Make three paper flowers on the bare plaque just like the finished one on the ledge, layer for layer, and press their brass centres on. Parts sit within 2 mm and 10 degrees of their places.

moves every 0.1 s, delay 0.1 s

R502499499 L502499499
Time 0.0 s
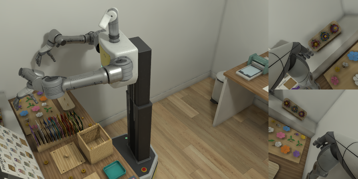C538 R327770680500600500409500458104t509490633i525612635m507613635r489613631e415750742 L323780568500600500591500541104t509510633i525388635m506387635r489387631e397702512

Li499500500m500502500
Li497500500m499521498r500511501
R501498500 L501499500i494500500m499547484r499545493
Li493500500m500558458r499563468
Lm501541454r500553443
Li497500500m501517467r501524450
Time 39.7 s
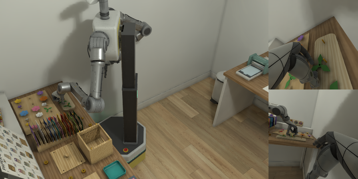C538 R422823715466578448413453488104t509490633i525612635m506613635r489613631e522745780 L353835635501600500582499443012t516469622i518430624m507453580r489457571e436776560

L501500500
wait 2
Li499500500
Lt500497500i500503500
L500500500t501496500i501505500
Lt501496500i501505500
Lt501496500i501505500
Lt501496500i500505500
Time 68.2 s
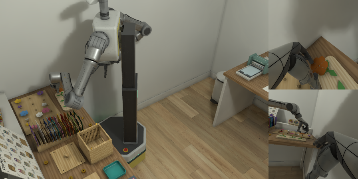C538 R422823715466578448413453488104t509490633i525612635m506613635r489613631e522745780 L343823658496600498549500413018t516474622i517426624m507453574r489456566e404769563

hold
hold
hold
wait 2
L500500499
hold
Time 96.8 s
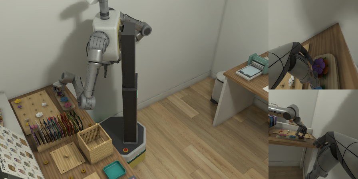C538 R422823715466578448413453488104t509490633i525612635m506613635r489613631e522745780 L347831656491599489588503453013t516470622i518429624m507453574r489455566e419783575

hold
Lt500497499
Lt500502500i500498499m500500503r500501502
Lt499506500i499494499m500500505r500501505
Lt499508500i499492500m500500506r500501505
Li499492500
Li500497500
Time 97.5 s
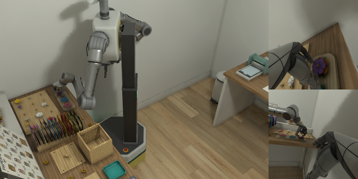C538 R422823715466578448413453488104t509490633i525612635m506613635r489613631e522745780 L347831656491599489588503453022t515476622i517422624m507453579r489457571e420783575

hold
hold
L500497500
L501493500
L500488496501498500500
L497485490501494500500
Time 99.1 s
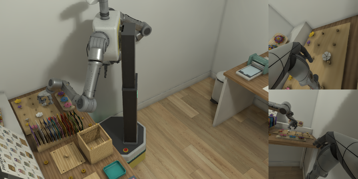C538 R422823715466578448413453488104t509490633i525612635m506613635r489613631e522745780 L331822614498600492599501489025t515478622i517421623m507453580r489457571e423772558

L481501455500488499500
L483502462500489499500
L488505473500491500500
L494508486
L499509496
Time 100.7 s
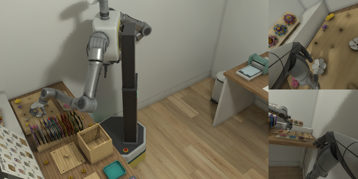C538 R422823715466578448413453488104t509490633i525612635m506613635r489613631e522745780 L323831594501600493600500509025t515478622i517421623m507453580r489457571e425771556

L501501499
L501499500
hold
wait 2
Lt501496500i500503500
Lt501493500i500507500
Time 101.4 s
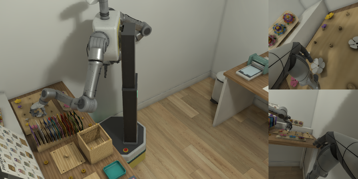C538 R422823715466578448413453488104t509490633i525612635m506613635r489613631e522745780 L323832594501600493600500509025t515478622i517421623m507453580r489457571e424771556

Lt502490500i501510500
Lt501495500i501505500
Lt501495500i501505500
Lt500498499i500503499m500500499
Lt500497499i500504499m500500497r500499497
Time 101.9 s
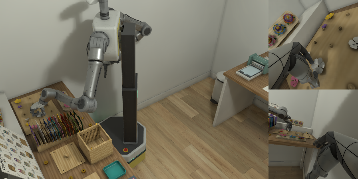C538 R422823715466578448413453488104t509490633i525612635m506613635r489613631e522745780 L323832594501600493600500509013t516470623i518428624m507453580r489457571e424771556

Lt500496499m500500496r500500497
L501497500r500500497
L501493500m500500497r500499497
L502487501500503500500
L507481504499507500500
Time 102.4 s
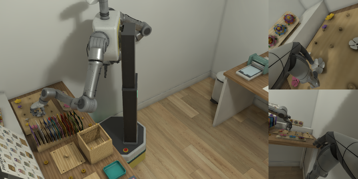C538 R422823715466578448413453488104t509490633i525612635m506613635r489613631e522745780 L324831594501600493600500508013t516469622i518428624m507453575r489456567e425770556

L516478510499511500500
L529479517499514500500
L539484524499515501500
L545491529498515501500
L547497532498515500500
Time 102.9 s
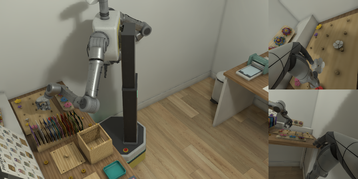C538 R422823715466578448413453488104t509490633i525612635m506613635r489613631e522745780 L336821601498600491599501487013t516469622i518428624m507453575r489455566e430765549

L549500531499515500500e523495494
L550500530499515500500
L550498531499515500500
L543499529499514499500
L534504523499514499500
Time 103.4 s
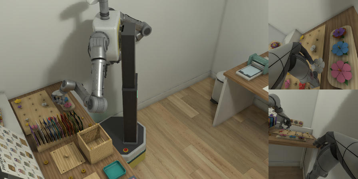C538 R422823715466578448413453488104t509490633i525612635m506613635r489613631e522745780 L360820617494599489592501462013t516469622i518428624m507453575r489455566e443763547

L522510515499511500500
L510514508
L503512503500502499500
L500506501
hold
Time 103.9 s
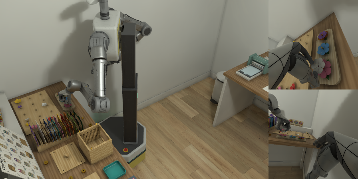C538 R422823715466578448413453488104t509490633i525612635m506613635r489613631e522745780 L368825622493599488587500450013t516469622i518428624m507453575r489455566e447764548

hold
hold
L501502500501502500500
L501505499501504501500
L500507500
L500507501500501500500
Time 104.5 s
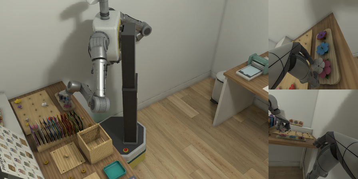C538 R422823715466578448413453488104t509490633i525612635m506613635r489613631e522745780 L368826622492599489585501448013t516469622i518428624m507453575r489455566e447763547

L500508501
L500509501
L500508501
L500506500
hold
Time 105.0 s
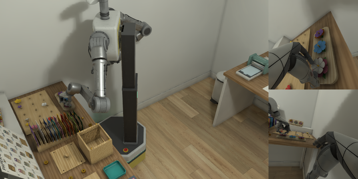C538 R422823715466578448413453488104t509490633i525612635m506613635r489613631e522745780 L368830623492599489585501447013t516469622i518428624m507453575r489455566e447765548

hold
hold
Lt500498499
Lt499502499i500499499m500500502r500501502
Lt499507500i500494500m500500505r500501505
Lt499508500i499493500m500500505r500501505
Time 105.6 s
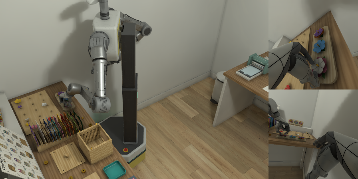C538 R422823715466578448413453488104t509490633i525612635m506613635r489613631e522745780 L368831622492599489585501447013t516469622i518428624m507453575r489455566e448765548

Lt499507500i499493500
Li499497500
Lt500501500
hold
L500497500
L500492500
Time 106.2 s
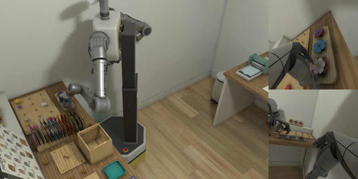C538 R422823715466578448413453488104t509490633i525612635m506613635r489613631e522745780 L368831622492599489585501447025t515478622i517420624m507453580r489456571e448765548

L496486501500501500500
L489483502500503500500
L475483505500504500500e468493494
L459486506499505501500e453494497
L448490506499505501500e447495501
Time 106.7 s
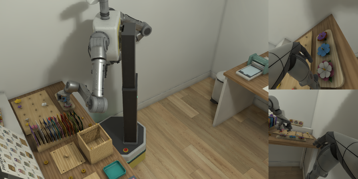C538 R422823715465578448413453488104t509490633i525612635m506613635r489613631e522745780 L363825623492599489583501444025t515478622i517420624m507453580r489456571e441763546

L446494505499506500500
L446496505500506500500
L446498506500506501500
L446499507500506501500
L446500507499506501500
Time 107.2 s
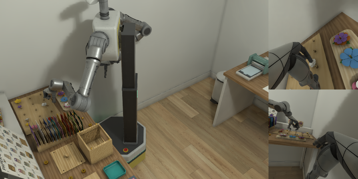C538 R422823715466578448413453488104t509490633i525612635m506613635r489613631e522745780 L336822626490599489577501436025t515478622i517420624m507453580r489456571e415760548

L446500506499506501500
L445500507500506501500
L444499507500505501500
L445500507500505501500
L444500506499505501500
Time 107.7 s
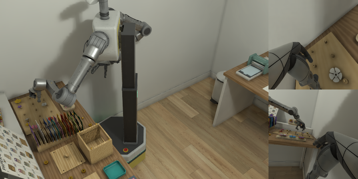C538 R422823715466578448413453488104t509490633i525612635m506613635r489613631e522745780 L307823629488599489570500428025t515478622i517420624m507453580r489456571e391755557

L445499506499506501500
L445498507499506502500
L446499507500506501500
L450501506499505501500
L457501505499505501500
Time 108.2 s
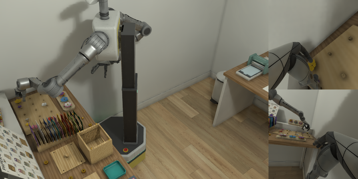C538 R422823715466578448413453488104t509490633i525612635m506613635r489613631e522745780 L278824632486598489562500422025t515478622i517420624m507453580r489456571e369747572

L471504503499504501500
L485507501
L497508499
L501504499500500501500
hold
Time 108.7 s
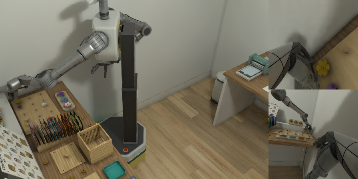C538 R422823715466578448413453488104t509490633i525612635m506613635r489613631e523745780 L264826634485598489558500418025t515478622i517420624m507453580r489456571e359743586

hold
hold
hold
hold
L502499500
hold
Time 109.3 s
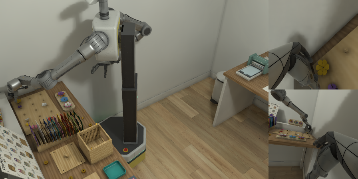C538 R422823715466578448413453488104t509490633i525612635m506613635r489613631e523745780 L264827634485598489558500418025t515478622i517420624m507453580r489456571e359744586

hold
hold
L502505500
L502511501500501500500
L502514501
L501512500
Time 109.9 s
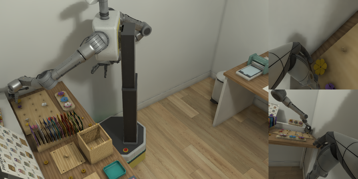C538 R422823715466578448413453488104t509490633i525612635m506613635r489613631e523745780 L265830634485598489557500418025t515478622i517420624m507453580r489456571e359745587

L502507499
hold
hold
hold
Lt500498500i500502500
Lt501495500i501506500
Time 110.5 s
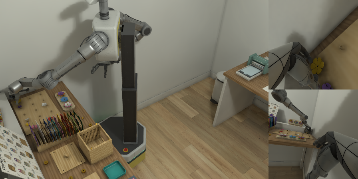C538 R422823715466578448413453488104t509490633i525612635m506613635r489613631e523745780 L265833634485598489557500418025t515478622i517420624m507453580r489456571e360746589

Lt501492500i501509500
Lt502491500i501506500
L501499500t500501500i500501499
Lt500499499i501503498m500500499r500500499
L501499500t500500499m500500497r500500497
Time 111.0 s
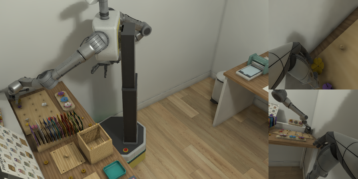C538 R422823715466578448413453488104t509490633i525612635m506613635r489613631e523745780 L265832634485598489557500418016t516471622i517426624m507453580r489456571e359746589

L501495500t500497500i501504499m500500496
L503489499r500500497e499493491
L507482499500497500500t500498500i500502500m500500497r500499497
L515478499500495500500t500498500i500503500
L531478501501494500500
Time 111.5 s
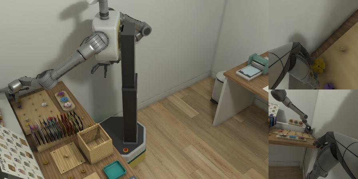C538 R422823715466578448413453488104t509490633i525612635m506613635r489613631e523745780 L266829634485598489558500419014t516471622i518429623m507453576r489456567e360744585

L545480501501494500500m500500499
L555486502501493499500t500497499i500503499
L558491504501493499500
L560495505501493499500
L559496504501493499500
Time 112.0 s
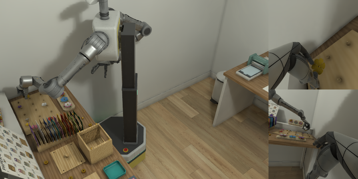C538 R422823715466578448413453488104t509490633i525612635m506613635r489613631e523745780 L288820635487598488567500426014t516471622i518429623m507453574r489455566e375749567

L559498504501493499500
L559499503501493499500
L560500503501493499500
L559500503501493499500
L557501503500493499500
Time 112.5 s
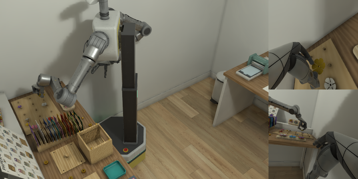C538 R422823715466578448413453488104t509490633i525612635m506613635r489613631e522745780 L318819637489599488576501435013t516471622i518429623m507453574r489455566e396759557

L556501503500493499500e537515495
L556502504500493499500e538515497
L555503505501493499500e540516500
L550504506501493499500e538516504
L541507505500494499500
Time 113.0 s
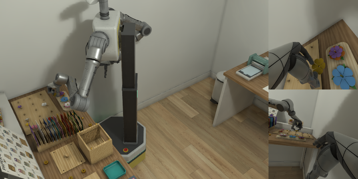C538 R422823715466578448413453488104t509490633i525612635m506613635r489613631e522745780 L346820639491599489583501445013t516471622i518429623m507453574r489455566e416768555

L524511503499496499500
L510513501
L502509500
hold
hold
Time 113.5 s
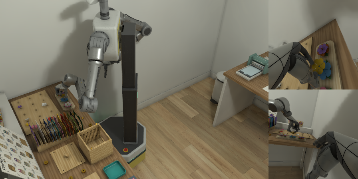C538 R422823715466578448413453488104t509490633i525612635m506613635r489613631e522745780 L357825640493599488587500450013t516471622i518429623m507453574r489455566e426772557

hold
hold
L500500500
L499500500
hold
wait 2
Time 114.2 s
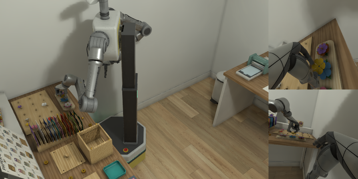C538 R422823715466578448413453488104t509490633i525612635m506613635r489613631e522745780 L357825640493599488587500450013t516471622i518429623m507453574r489455566e426772557

L500503499500497501500
L500505498500494501500
L500507498
L500507499
L500508499
L500508500
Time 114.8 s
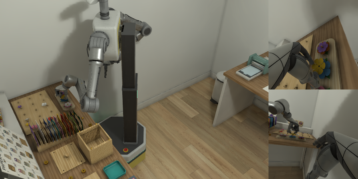C538 R422823715466578448413453488104t509490633i525612635m506613635r489613631e522745780 L357828639493599488589501455013t516471622i518429623m507453574r489455566e428774559

L501508500
L501507500
hold
hold
hold
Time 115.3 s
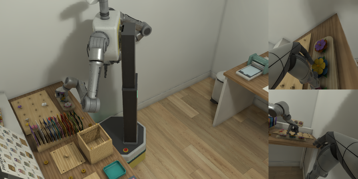C538 R422823715466578448413453488104t509490633i525612635m506613635r489613631e522745780 L357831639493599487589501455013t516470622i518429623m507453574r489455566e430775560

Lt500498500i500502500
L500500499t499503500i499497500m500500503r500501502
Lt499508500i499491500m500500506r500501505
Lt499509500i499490500m500500506r500501505
Li499492500
Li500497500
Li500499500
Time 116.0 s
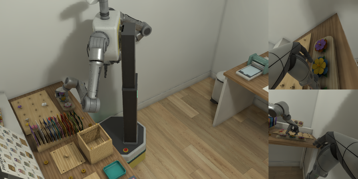C538 R422823715466578448413453488104t509490633i525612635m506613635r489613631e522745780 L357831639493599488589501455026t515478622i517420624m507453580r489457571e430775560

Lt500501500
L501496500
L501491500
L500489499501497500500
L499490497502491501500
L499493493502486501500e510506506
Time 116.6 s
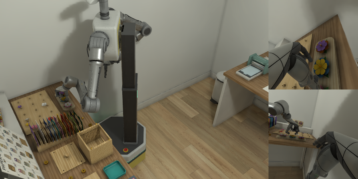C538 R422823715466578448413453488104t509490633i525612635m506613635r489613631e522745780 L357829639493599488590501456028t515480622i517419624m507453580r489457571e430775559

L498495488502483500500
L497496484503481500500
L497498481503481501500
L496498478502481501500
L495498475502481501500
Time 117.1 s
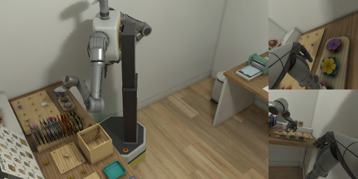C538 R422823715466578448413453488104t509490633i525612635m506613635r489613631e522745780 L356826633495600491599504484028t515480622i517419624m507453580r489457571e437778563

L493497474502480501500
L493499474502480501500e509504505
L493499475502481501500
L493500475502481501500
L493499475503481501500
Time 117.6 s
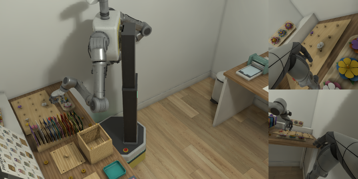C538 R422823715466578448413453488104t509490633i525612635m506613635r489613631e522745780 L353825620496600495598505518028t515480622i517419624m507453580r489457571e442780566

L493499475503480501500
L494499476502480500500
L494501476502481500500
L494501476502481501500e500505508
L494500475502481501500
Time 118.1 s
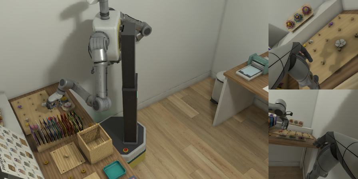C538 R422823715466578448413453488104t509490633i525612635m506613635r489613631e522745780 L350825608497600499586503551028t515480622i517419624m507453580r489457571e445783571

L494500475502481501500
L494500475502480500500
L494501477502480500500
L495501481503481501500
L496502485502482501500e493506513
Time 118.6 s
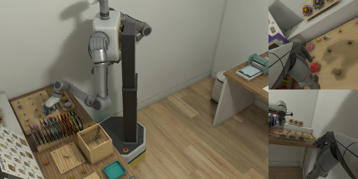C538 R422823715466578448413453488104t509490633i525612635m506613635r489613631e522745780 L346826595495600503564501577028t515480622i517419624m507453580r489457571e444786576

L497502487502482500500e491506513
L498504491501486500500
L499508495501492500500
L500509498
hold
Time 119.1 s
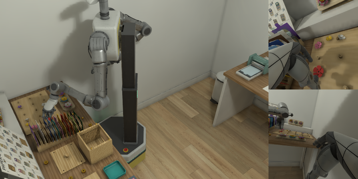C538 R422823715466578448413453488104t509490633i525612635m506613635r489613631e522745780 L345828589493600506542498591028t515480622i517419624m507453580r489457571e442789582

hold
hold
L500506501
L500513501
L500516501
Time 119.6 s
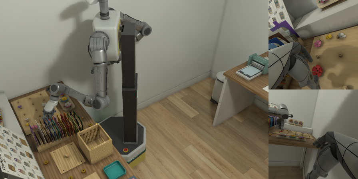C538 R422823715466578448413453488104t509490633i525612635m506613635r489613631e522745780 L345831589494600506541498591028t515480622i517419624m507453580r489457571e442789582

L500513501
L500507501
L501502500
L501500500
hold
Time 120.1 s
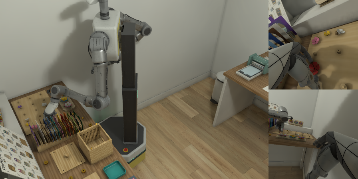C538 R422823715466578448413453488104t509490633i525612635m506613635r489613631e522745780 L345836589494600506541498591028t515480622i517419624m507453580r489457571e443790584

Lt500499500i500502500
Lt501495500i501505500
Lt501492500i501508500
Lt502490500i501505500
Lt500499500i500502500
Lt500499500i500503499m500500499r500500499
Lm500500497r500500497
